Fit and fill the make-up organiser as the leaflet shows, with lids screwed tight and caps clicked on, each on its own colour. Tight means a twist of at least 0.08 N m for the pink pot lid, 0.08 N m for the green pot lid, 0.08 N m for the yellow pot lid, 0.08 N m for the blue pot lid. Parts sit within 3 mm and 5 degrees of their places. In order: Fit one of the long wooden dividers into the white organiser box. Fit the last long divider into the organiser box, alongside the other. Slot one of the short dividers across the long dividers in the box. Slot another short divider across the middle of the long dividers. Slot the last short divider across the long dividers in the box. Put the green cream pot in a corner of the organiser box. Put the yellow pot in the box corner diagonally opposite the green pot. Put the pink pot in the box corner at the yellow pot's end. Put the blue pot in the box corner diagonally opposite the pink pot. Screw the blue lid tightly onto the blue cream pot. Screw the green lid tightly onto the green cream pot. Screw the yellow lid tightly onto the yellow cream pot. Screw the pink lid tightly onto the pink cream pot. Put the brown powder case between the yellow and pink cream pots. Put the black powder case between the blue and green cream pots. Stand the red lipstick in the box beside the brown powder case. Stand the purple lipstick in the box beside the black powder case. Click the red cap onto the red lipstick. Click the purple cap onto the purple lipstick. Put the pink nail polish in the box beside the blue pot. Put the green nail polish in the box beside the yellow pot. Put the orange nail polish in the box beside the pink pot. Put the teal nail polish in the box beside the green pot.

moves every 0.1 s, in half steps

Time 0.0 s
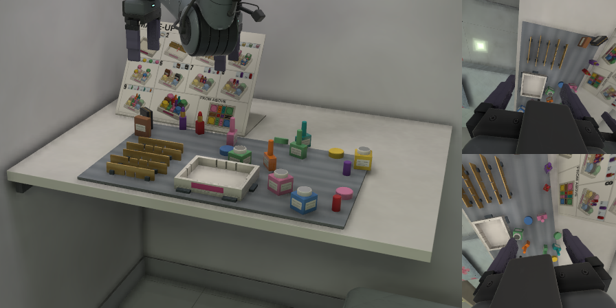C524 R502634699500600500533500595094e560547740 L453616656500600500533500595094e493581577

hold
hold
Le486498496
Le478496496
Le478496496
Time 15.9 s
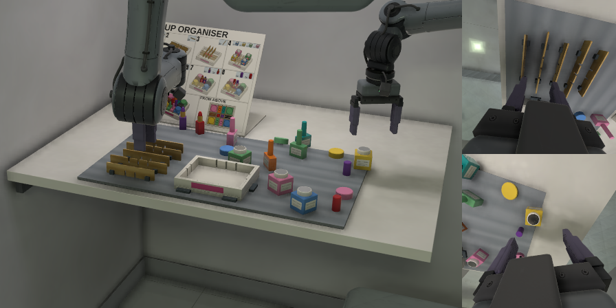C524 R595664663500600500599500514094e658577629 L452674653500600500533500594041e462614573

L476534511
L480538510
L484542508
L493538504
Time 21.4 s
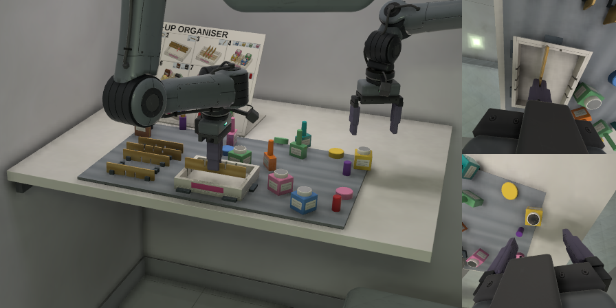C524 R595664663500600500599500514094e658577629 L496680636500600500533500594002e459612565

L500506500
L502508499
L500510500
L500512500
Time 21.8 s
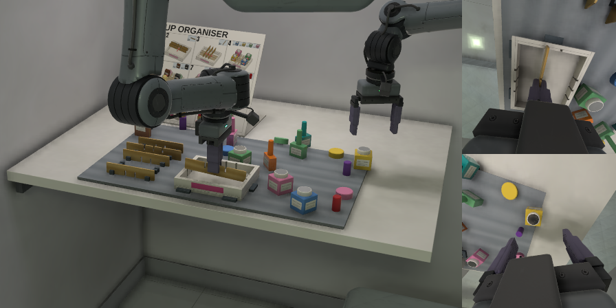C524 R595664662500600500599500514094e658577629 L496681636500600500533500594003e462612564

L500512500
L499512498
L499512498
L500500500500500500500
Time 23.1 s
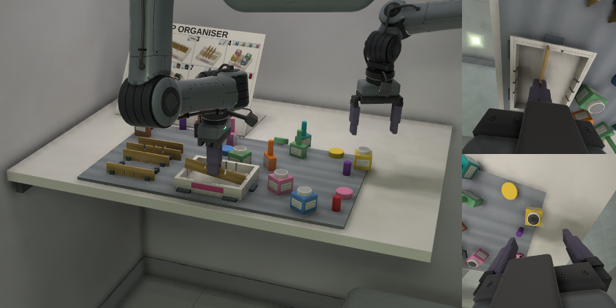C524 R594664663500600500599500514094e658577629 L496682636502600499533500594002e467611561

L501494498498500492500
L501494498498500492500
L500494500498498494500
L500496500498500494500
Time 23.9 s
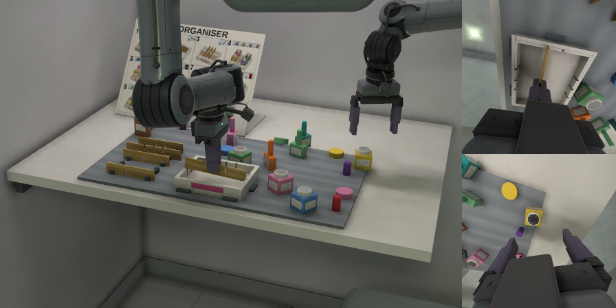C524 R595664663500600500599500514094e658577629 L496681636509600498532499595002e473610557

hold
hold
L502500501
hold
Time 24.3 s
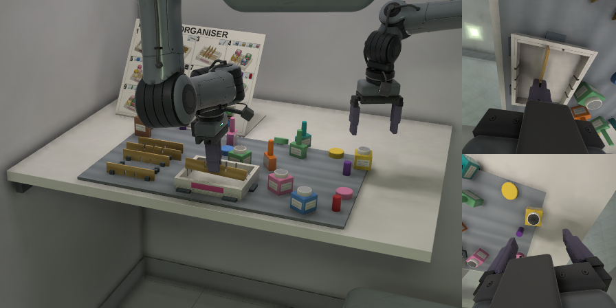C524 R595664662500600500599500514094e658577629 L497681636510600497532499595002e475609557

hold
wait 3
L502502499
hold
L500504500
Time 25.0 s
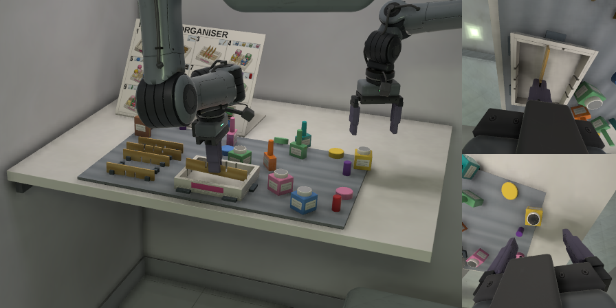C524 R595664662500600500599500514094e658577629 L497681636510599497532499595002e475609557

L498504501500502500500
L500504500
hold
L500502500
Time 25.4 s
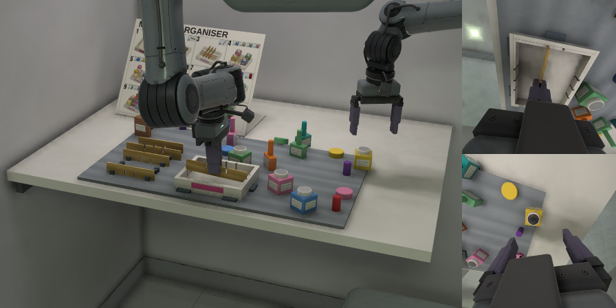C524 R595664662500600500599500514094e658577629 L497682636510599497533499594002e476609557

hold
hold
hold
L498502501
L498504501
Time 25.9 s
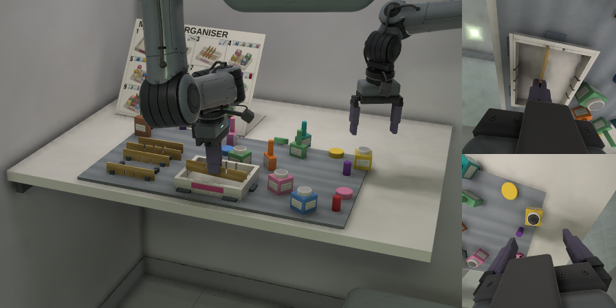C524 R595664662500600500599500514094e658577629 L497682636510599497533499594002e477609557

L496506501
L496508501
L496510501498498501500
L496510501498498499500
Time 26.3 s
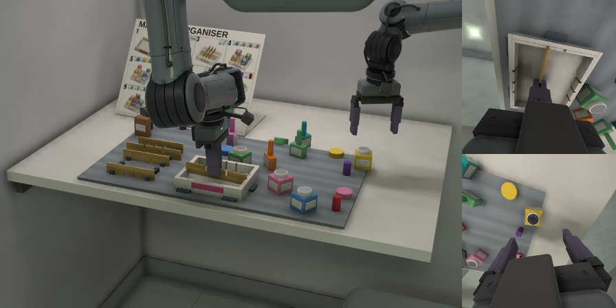C524 R595664662500600500599500514094e658577629 L497684636510599497533500594002e479609557

L496512501499500498500
L496512501
L496512501500500500500
L498512501500500500500
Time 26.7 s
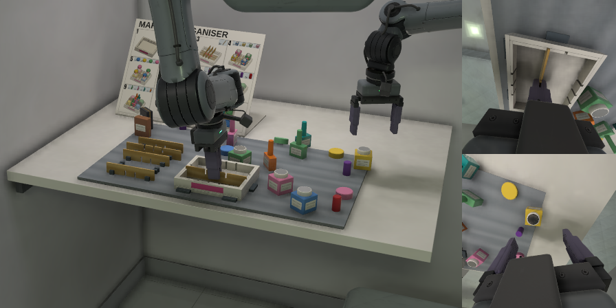C524 R595664662500600500599500514094e658577629 L497686636512599496533500594003e484608557

L498512501
L498500501
hold
hold
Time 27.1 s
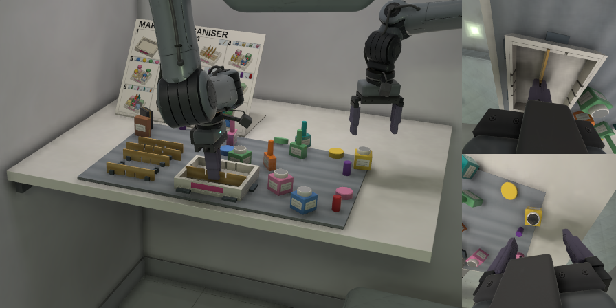C524 R595664662500600500599500514094e658577629 L497686636512599496533500594002e484608557

hold
hold
hold
L500500500500500500514
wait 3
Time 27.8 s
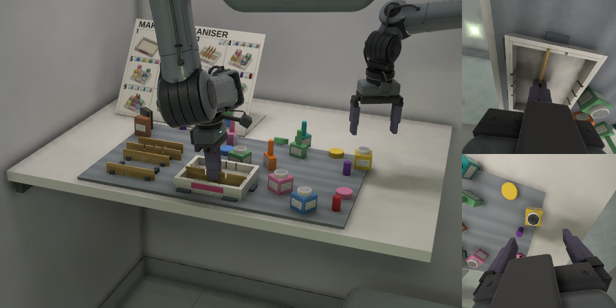C524 R595664663500600500599500514094e658577629 L497686636512599496533500594009e484608557

hold
hold
hold
hold
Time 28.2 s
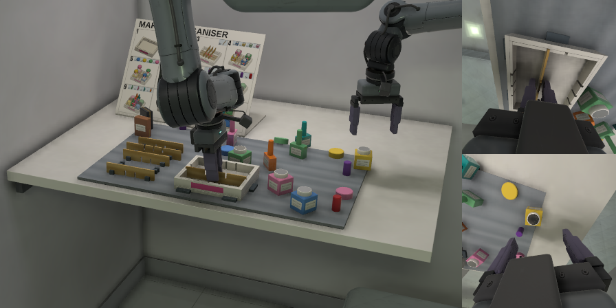C524 R595664663500600500599500514094e658577629 L497686636512599496533500594016e484608557

hold
L498490501
L497476503501500502500
L493460506
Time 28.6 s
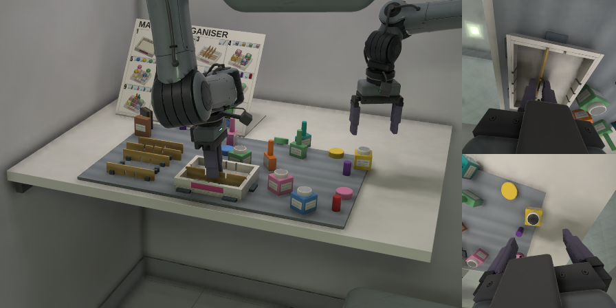C524 R595664662500600500599500514094e658577629 L496683636511599496533500594016e480609557

L487448507501500502500
L473454522501500502500
L456468538501500504500
L450484553
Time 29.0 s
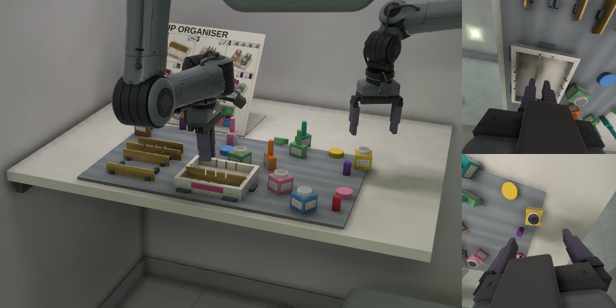C524 R594664662500600500599500514094e658577629 L491674641509600497533500594016e463612563

L445496556501500502500
L444500554501500502500
L444500554501500504500
L443500557501500504500
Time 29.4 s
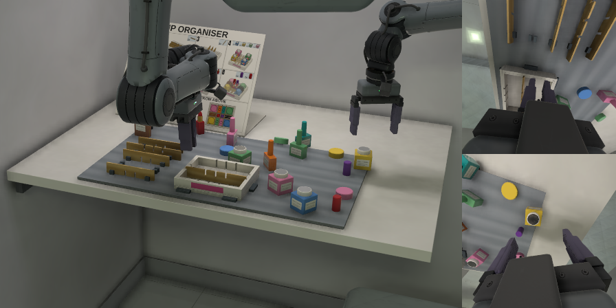C524 R595664662500600500599500514094e658577629 L478673653507600498533500595016e464614571

L443500559501500504500
L445500556501500504500
L445500556501500504500
L443500557503500503500
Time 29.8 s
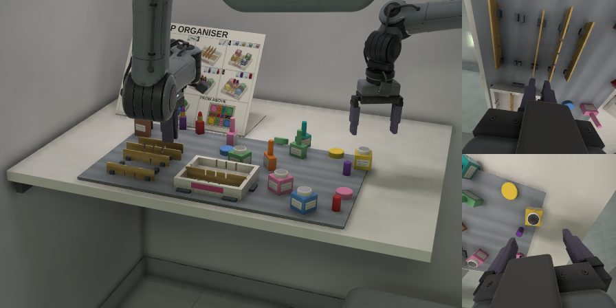C524 R595664662500600500599500514094e658577629 L466673666504600498533500595016e465615582

L445504556503500505500
L454524545
L467544532501500504500
L484554517501500504500
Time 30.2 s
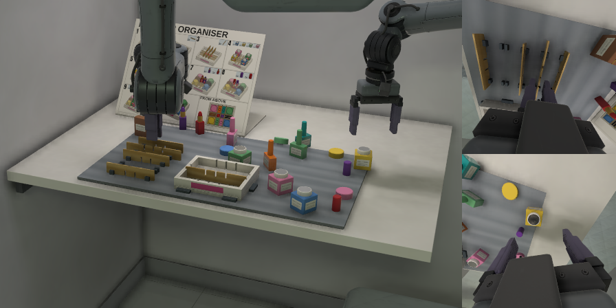C524 R594664663500600500599500514094e658577629 L456678676502600499533500595016e469616592

L495552505
L499538498
L501524498
L499512498501500502500
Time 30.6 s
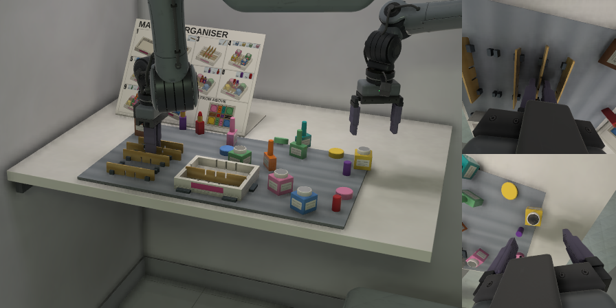C524 R595664662500600500599500514094e658577629 L455687676501600500533500594016e476615595

L500502500
hold
hold
L500500500500500500483
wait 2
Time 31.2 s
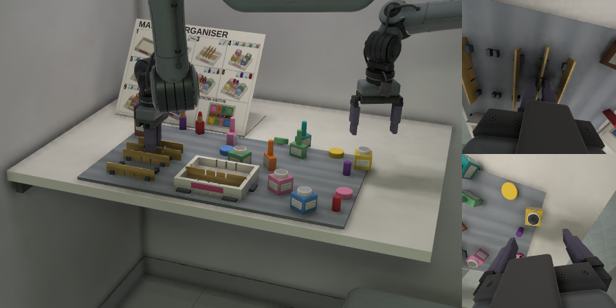C524 R595664663500600500599500514094e658577629 L455687676500600500533500594016e476615594

hold
hold
hold
hold
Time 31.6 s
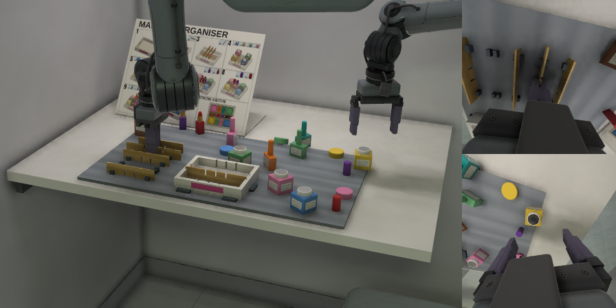C524 R595664662500600500599500514094e658577629 L455687676500600500533500594002e476615594

hold
L500490500
L500478500
L498462501
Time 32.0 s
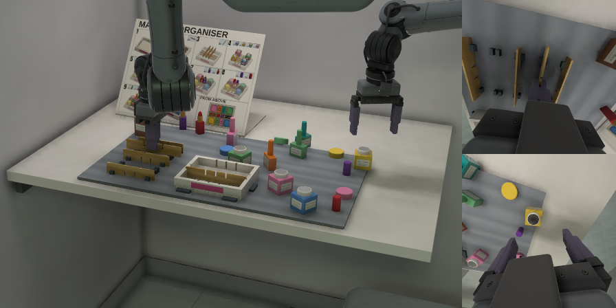C524 R595664663500600500599500514094e658577629 L455684676500600500533500595002e474615594

L501448498500500500500
L511444489
L527450478
L545472465
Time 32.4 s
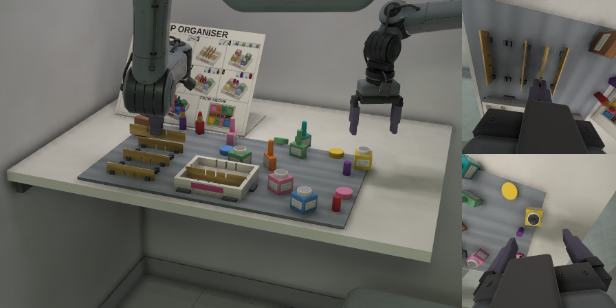C524 R594664663500600500599500514094e658577629 L459673673500600500533500595002e464616589

L555492457
L560502453
L560502453
L559502456
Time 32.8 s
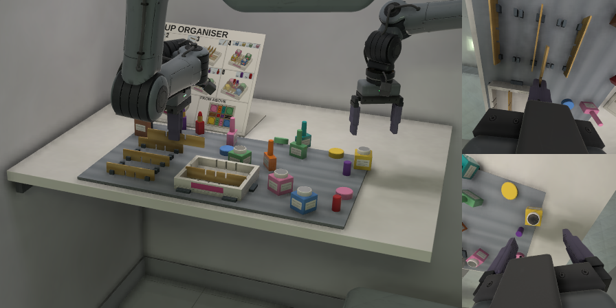C524 R595664663500600500599500514094e658577629 L472673663500600500533500595002e460615581

L560500455
L560500455500500500500
L558500454
L559500456
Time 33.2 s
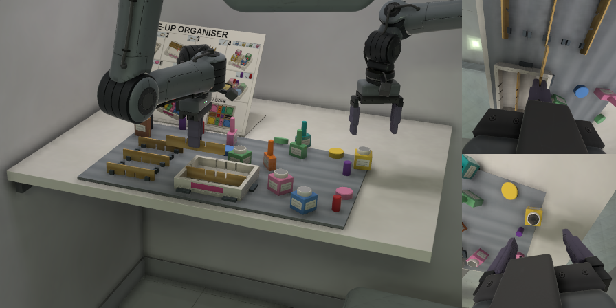C524 R595664662500600500599500514094e658577629 L485673653500600500533500595002e455614576

L559500456
L559500456
L555506457
L537520469
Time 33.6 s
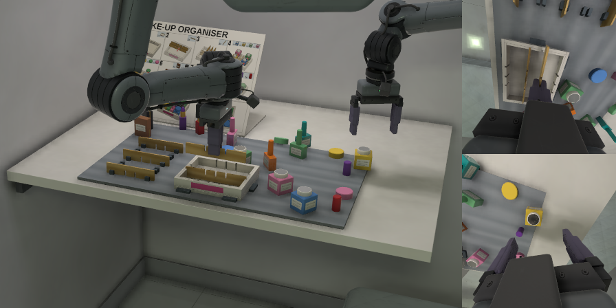C524 R594664663500600500599500514094e658577629 L497674643499600500533500594002e450613576

L521532484
L509530494
L503522497
L498512501
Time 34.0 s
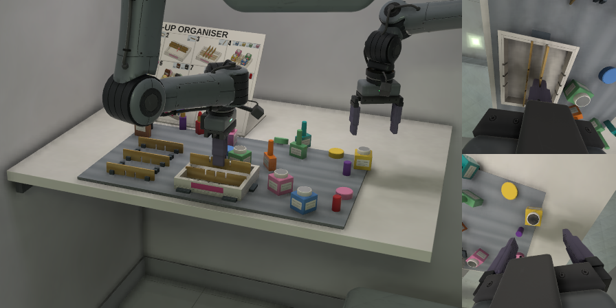C524 R595664663500600500599500514094e658577629 L499680642500600500533500595002e458613571

hold
hold
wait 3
L500502500
L498504501
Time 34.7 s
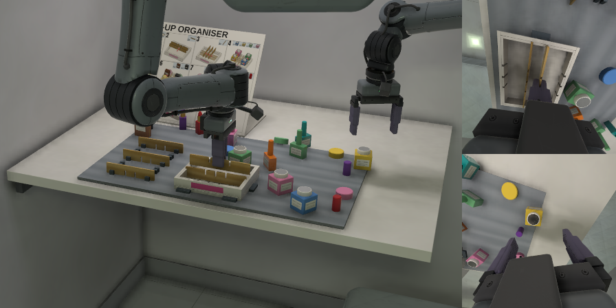C524 R595664663500600500599500514094e658577629 L499680642500600500533500595002e459613570

hold
hold
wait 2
L500502500
hold
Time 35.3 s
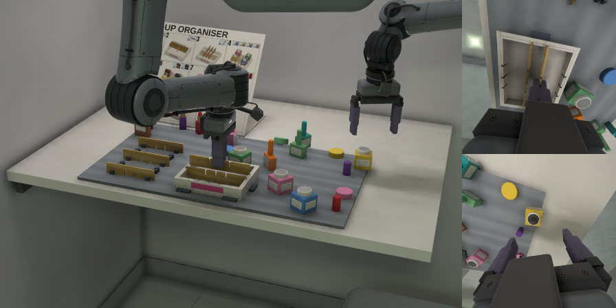C524 R595664662500600500599500514094e658577629 L499680642500600500533500595002e460613570

L500504500
L498508501
L500508500
L500508500
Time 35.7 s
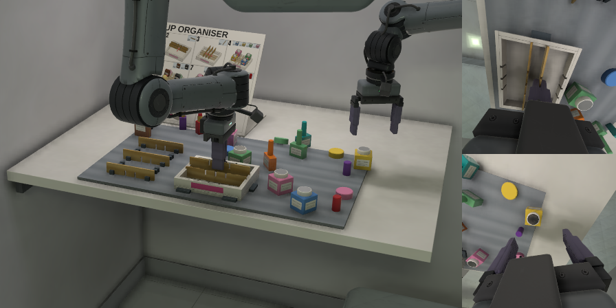C524 R595664662500600500599500514094e658577629 L499682642500600500533500595002e462613569

L500508500
L500510500
L500510500
L500510500
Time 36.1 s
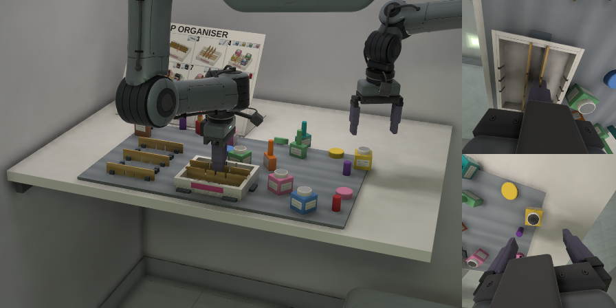C524 R595664663500600500599500514094e658577629 L499684642500600500533500595002e465613567

L498508501
L498506501
L498506501
L498506501
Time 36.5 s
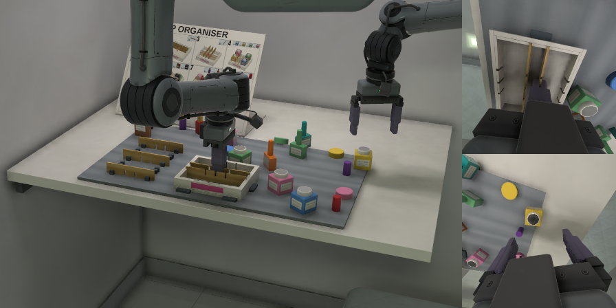C524 R595664662500600500599500514094e658577629 L499685642500600500533500594002e467613566

L500500500
hold
hold
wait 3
L498500501500500500515
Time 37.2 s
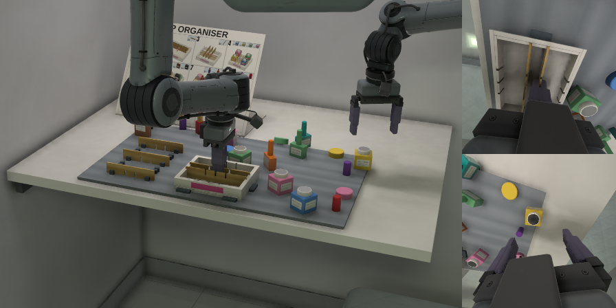C524 R595664663500600500599500514094e658577629 L499685642500600500533500595002e467613566

L498500501500500500513
hold
hold
hold
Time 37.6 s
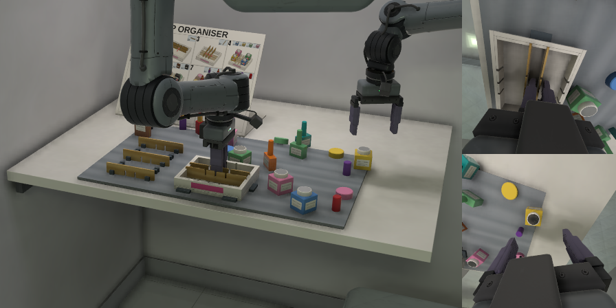C524 R595664663500600500599500514094e658577629 L498685642500600500533500595017e467613566

L500500500
hold
hold
L500490500
L500478500
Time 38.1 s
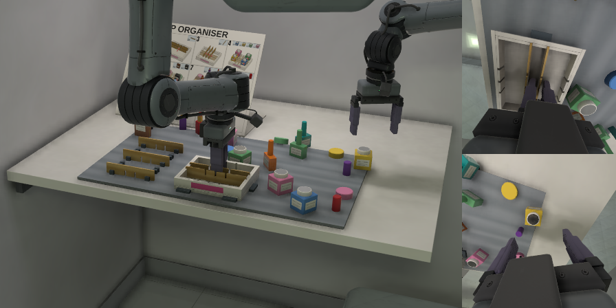C524 R595664662500600500599500514094e658577629 L499684642500600500533500595015e466613567

L496462501
L490452501
L465460499
L442476499
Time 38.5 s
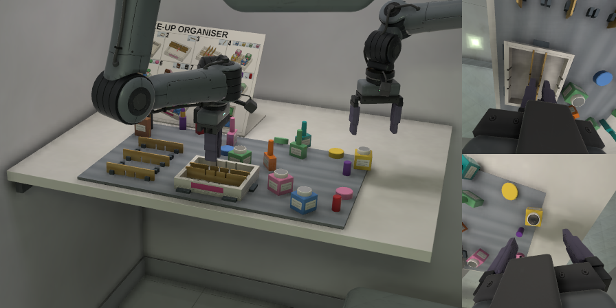C524 R595664663500600500599500514094e658577629 L495676642500600501533499595015e453612571

L431490496
L429498496
L427502499
L425502499
